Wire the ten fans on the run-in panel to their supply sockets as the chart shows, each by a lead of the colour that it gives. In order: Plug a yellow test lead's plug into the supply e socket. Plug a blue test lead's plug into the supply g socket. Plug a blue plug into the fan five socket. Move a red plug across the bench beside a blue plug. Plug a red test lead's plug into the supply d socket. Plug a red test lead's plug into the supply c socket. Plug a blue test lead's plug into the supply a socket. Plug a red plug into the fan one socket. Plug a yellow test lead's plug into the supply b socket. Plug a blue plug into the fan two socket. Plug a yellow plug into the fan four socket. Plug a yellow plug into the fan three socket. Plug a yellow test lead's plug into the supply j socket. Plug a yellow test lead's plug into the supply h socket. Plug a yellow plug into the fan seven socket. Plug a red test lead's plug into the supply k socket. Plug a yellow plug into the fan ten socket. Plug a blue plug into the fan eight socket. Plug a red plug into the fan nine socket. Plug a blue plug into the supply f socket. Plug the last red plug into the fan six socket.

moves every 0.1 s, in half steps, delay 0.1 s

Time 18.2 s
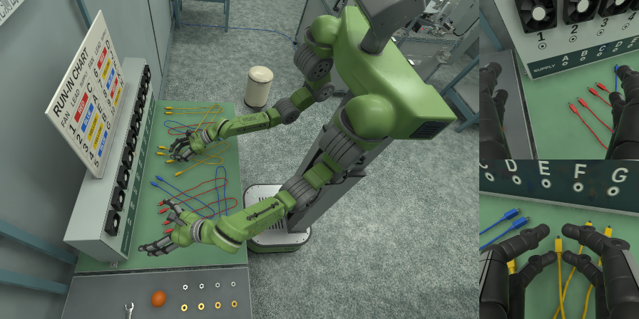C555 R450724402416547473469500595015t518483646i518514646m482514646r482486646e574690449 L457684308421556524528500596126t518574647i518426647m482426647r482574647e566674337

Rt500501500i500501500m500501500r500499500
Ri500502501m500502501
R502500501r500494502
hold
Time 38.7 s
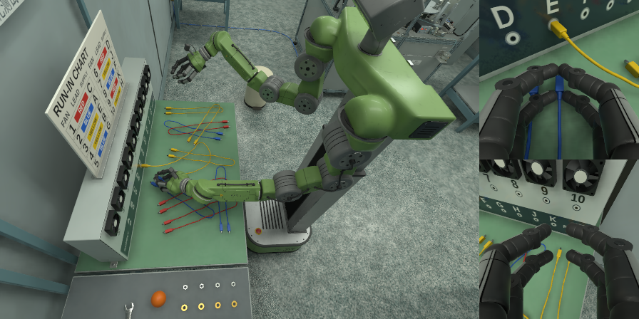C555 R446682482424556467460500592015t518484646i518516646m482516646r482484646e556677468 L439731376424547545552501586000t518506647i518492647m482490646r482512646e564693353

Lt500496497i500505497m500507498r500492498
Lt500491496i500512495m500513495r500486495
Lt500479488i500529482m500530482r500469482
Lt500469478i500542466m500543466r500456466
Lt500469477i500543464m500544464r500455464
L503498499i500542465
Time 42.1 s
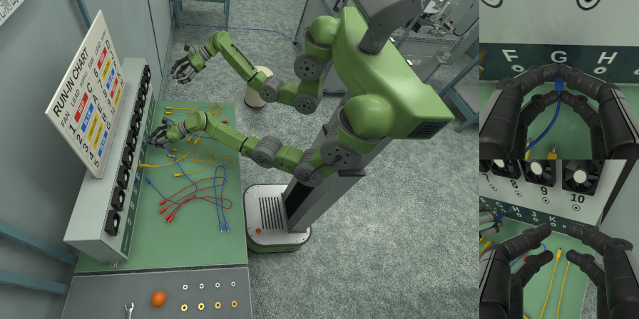C555 R446682483424556467460500592015t518484646i518516646m482516646r482484646e556677468 L426720417415552494493501600000t518503645i518494645m482493646r482508646e545680381

L487496496
L482498496
L476498496
L472498495
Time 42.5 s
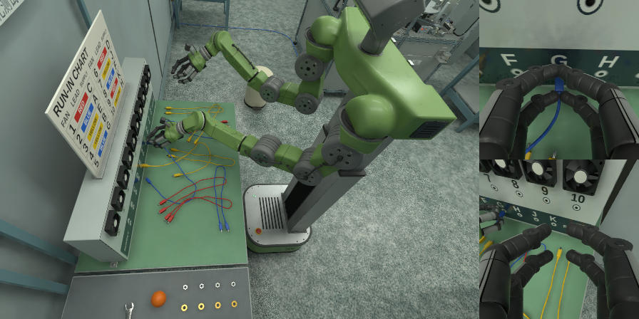C555 R447682483424556467460500592015t518484646i518516646m482516646r482484646e556677468 L424720417415552494494501600000t518503645i518494645m482493646r482508646e543679382

L476500496
L482500496m500544465
L492500498
L501500498
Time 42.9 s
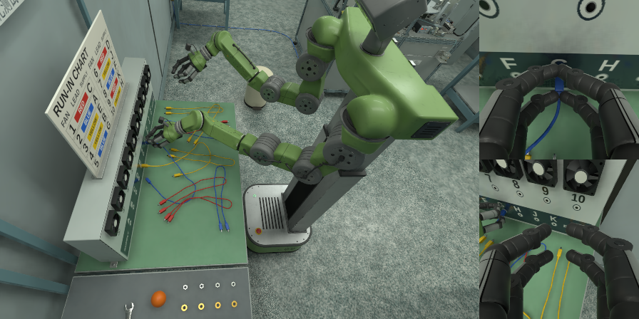C555 R447682483424556467460500592015t518484646i518516646m482516646r482484646e556677468 L423720417415553494493501600000t518503645i518494645m482493646r482508646e542678382

L505500497
L507500498
hold
L504500499
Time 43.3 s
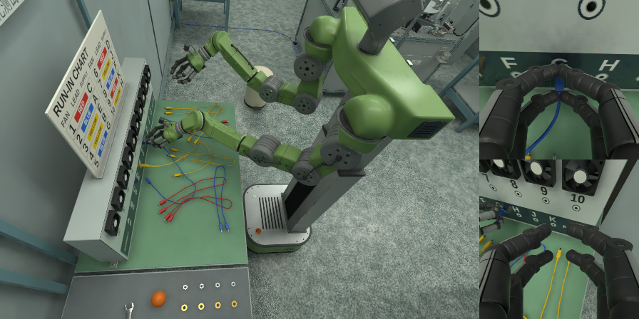C555 R445683482424556467460500591015t518484646i518516646m482516646r482484646e555677468 L423720417415552494493500600000t518503645i518494645m482493646r482508646e543679382

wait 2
Lt500471479i500542466m500543465
Lt500479486i500533477m500534476r500466476
Lt500497497i500511494m500512493r500487493
Lt500511501i500493500m500494500r500505500
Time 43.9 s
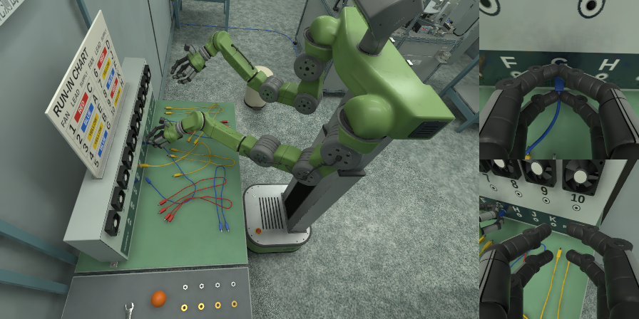C555 R446682482424556467460500591015t518484646i518516646m482516646r482484646e556677468 L423720417414551494493500600000t518504645i518494645m482493646r482508646e543679382

Lt500511501i500490501m500491500r500508500
Lm500490501r500509501
Lt500504501m500494501r500506501
Li500498501m500498501r500502501
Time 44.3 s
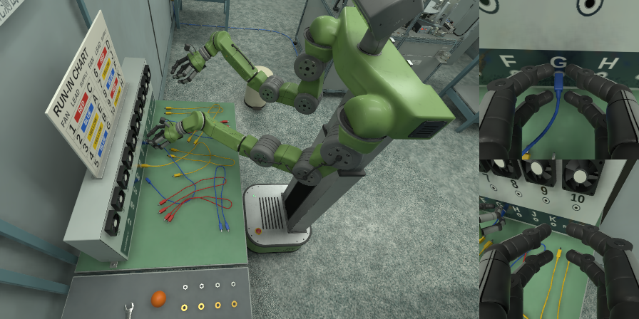C555 R446682483424556467460500592015t518484646i518516646m482516646r482484646e556677468 L424720418414552494494500600014t518515646i518485646m482484646r482516646e544679382

L505496497m500501500
L527484496r500499500
L551466491
L567438475501500498500
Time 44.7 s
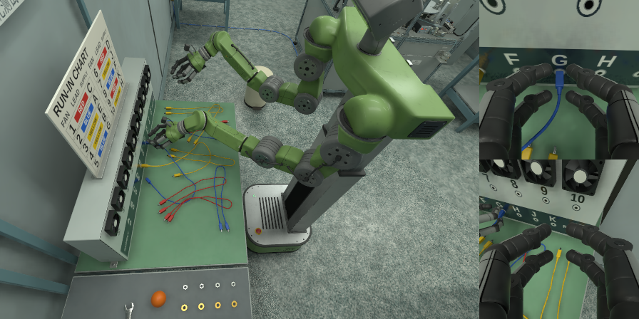C555 R446683483424556467460500591015t518484646i518516646m482516646r482484646e556677468 L427718417415552494494500600015t518515647i518484647m482484647r482516647e545680381

L570418459501500496500
L560418458501500496500
L543436463499500496500
L523464480
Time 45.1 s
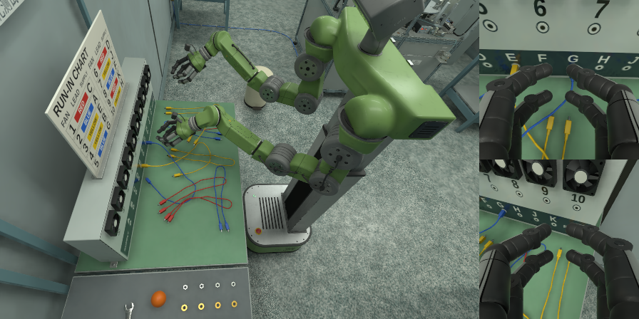C555 R446682482424556467460500591015t518484646i518516646m482516646r482484646e556677468 L440703410416553495494499600015t518515647i518484647m482484647r482516647e557681374

hold
L501498498
hold
hold
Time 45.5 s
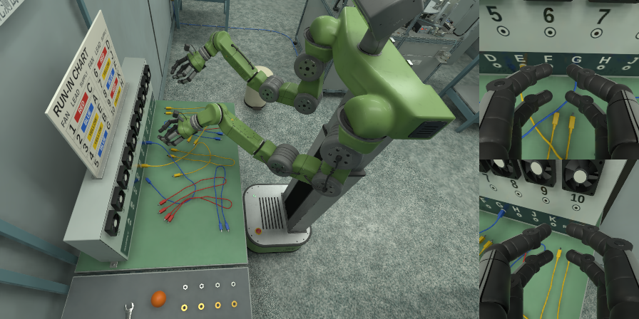C555 R446682483424556467460500591015t518484646i518516646m482516646r482484646e556677468 L441701409416554495494500600015t518515647i518484647m482484647r482516647e559680372

hold
L503496497
L503496497
L503498497
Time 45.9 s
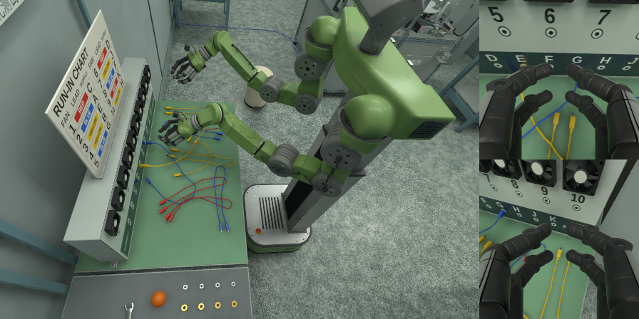C555 R446682482424556467460500592015t518484646i518516646m482516646r482484646e556677468 L442700408416554495494500600015t518515647i518484647m482484647r482516647e559680372

hold
hold
hold
L495504475501512498500
L488510452501524496500
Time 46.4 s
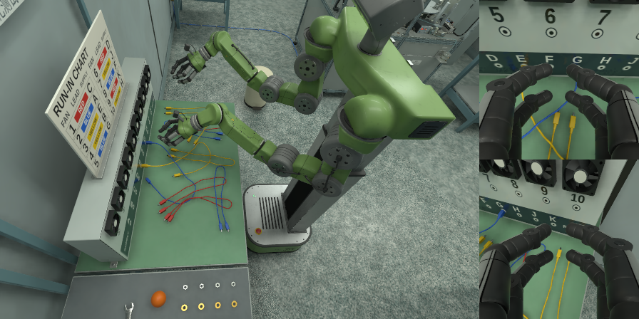C555 R446682483424556467460500592015t518484646i518516646m482516646r482484646e556677468 L441700407416555497497500600015t518515647i518484647m482484647r482516647e560680371

L483514429503536497500
L480514418504544501500
L478516411504548506500
L478514411505548510500
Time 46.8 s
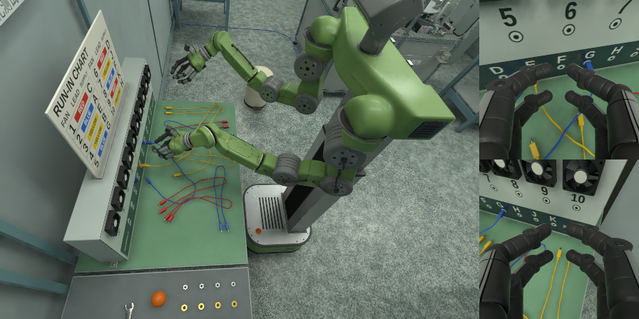C555 R446682482424556467460500591015t518484646i518516646m482516646r482484646e556677468 L438704394419555519522498598015t518515647i518484647m482484647r482516647e562681363

L478518411506548513500
L479524414507546517500
L483548423507538519500
L487574437505528516500
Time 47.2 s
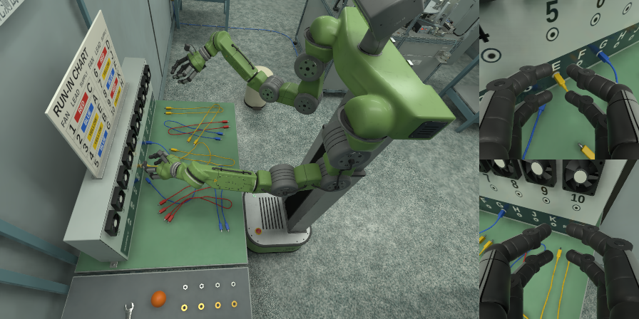C555 R446682483424556467460500592015t518484646i518516646m482516646r482484646e556677468 L433708377425546548553498585015t518515647i518484647m482484647r482516647e558684353

L492578460505516510500
L498564480503508505500
L502538494
hold
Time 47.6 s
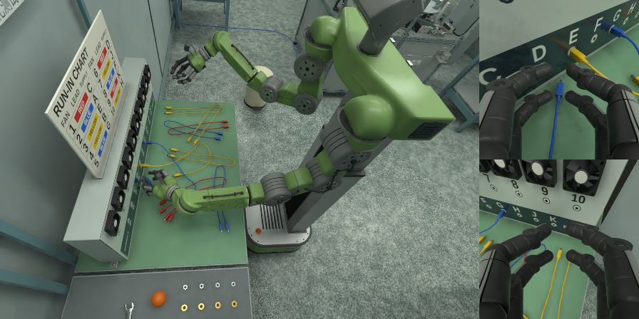C555 R446682482424556467460500592015t518484646i518516646m482516646r482484646e556677468 L431724369428540557562499579015t518515647i518484647m482484647r482516647e552690348

hold
hold
hold
hold
L500498500
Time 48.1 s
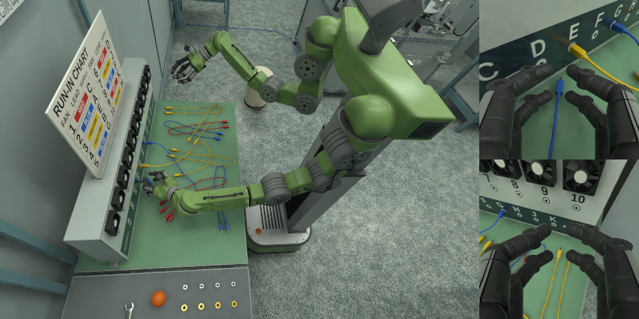C555 R446682482424556467460500592015t518484646i518516646m482516646r482484646e556677468 L431724369428540557562500579015t518515647i518484647m482484647r482516647e552690348

L499498502
hold
hold
hold
L497514503503508503500
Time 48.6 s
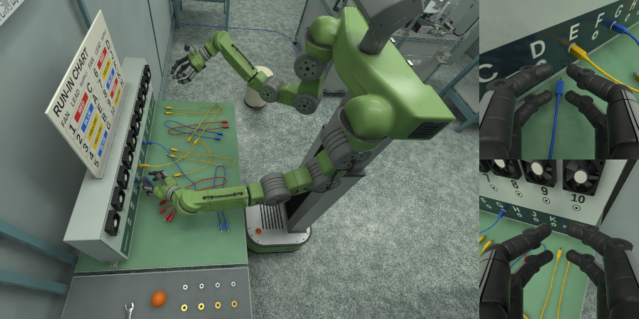C555 R446682482424556467460500592015t518484646i518516646m482516646r482484646e556677468 L431724370428540557562500579015t518515647i518484647m482484647r482516647e551690348

L492528506506514508500
L490534505508514509500
L490530505508512509500
L494516504504508506500
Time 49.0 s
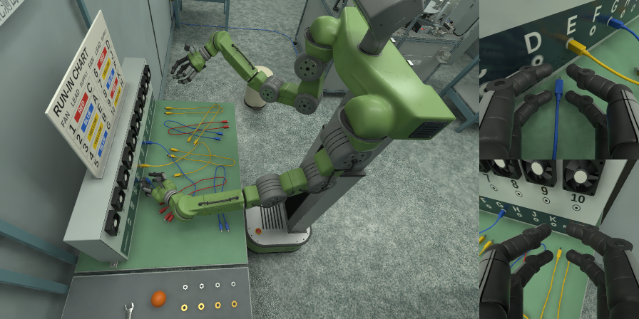C555 R446682482424556467460500592015t518484646i518516646m482516646r482484646e556677468 L429730371431534564568500573015t518515647i518484647m482484647r482516647e545690345

hold
hold
Lt500497500i500503500m500502500r500498500
Lt500495500i500506500m500505500r500495500
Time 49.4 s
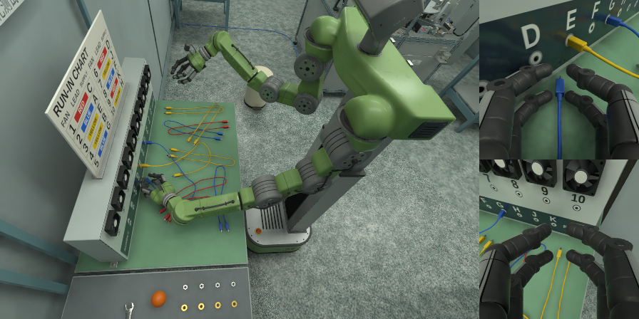C555 R446682482424556467460500592015t518484646i518516646m482516646r482484646e556677468 L428731372432532566570500571015t518515647i518484647m482484646r482515646e544690345

L503502499t500495500
Lt500495500i500506500m500505500r500495500
Lt500495500i500506500m500505500r500494500
Lt500495500i500506500m500501500r500499500
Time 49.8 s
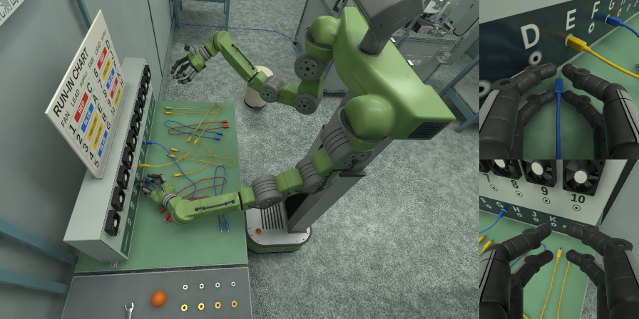C555 R446682482424556467460500592015t518484646i518516646m482516646r482484646e556677468 L428731372432532566570500571004t518510647i518490647m482487647r482513647e544690345

Lt500497498i500506497m500507497r500493497
Lt500496497i500508495m500510495r500490495
Lt500498498i500504497m500506497r500494497
Lt500496499i500505498m500505498r500493498
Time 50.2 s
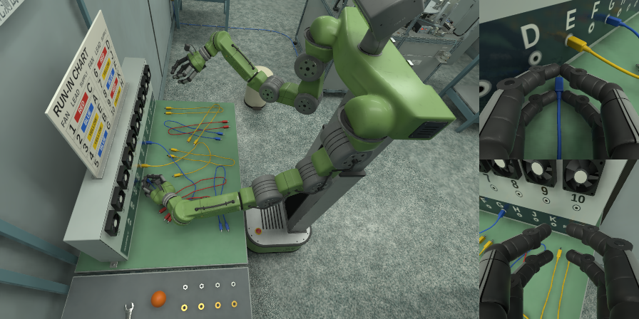C555 R446682482424556467460500592015t518484646i518516646m482516646r482484646e556677468 L428731372432532566570500571000t518507646i518494646m482491646r482510646e544690345

Lt500493497i500510496m500511496r500488496
Lt500492497i500511495m500512496r500487495
Lt500492496i500513494m500513495r500486494
L503498499t500491496i500514494m500514494r500485494
L505472497500498500500t500490496i500515493m500515493r500484493
L507444498499492497500t500489495i500516492m500516492r500483492
L510434507494476492500t500488494i500517491m500518491r500482491
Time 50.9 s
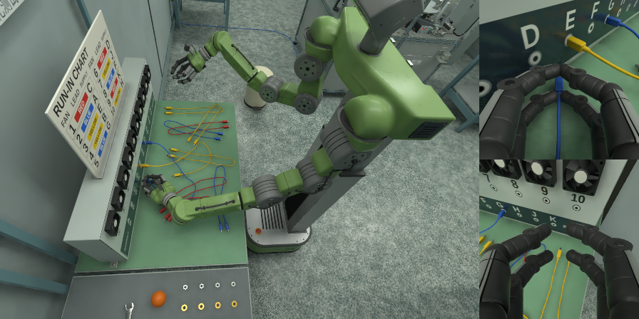C555 R446682482424556467460500591015t518484646i518516646m482516646r482484646e556677468 L428727371432533565569500572000t518506646i518495646m482492646r482509647e546690346

L515438519493462489500t500488494i500518490m500519491r500480490
L518440529494454492500t500487493i500520489m500520490r500479489
L519440533495450496500t500486493i500521489m500521489r500478489
L521442534496450501500t500485492i500522488m500522488r500477488
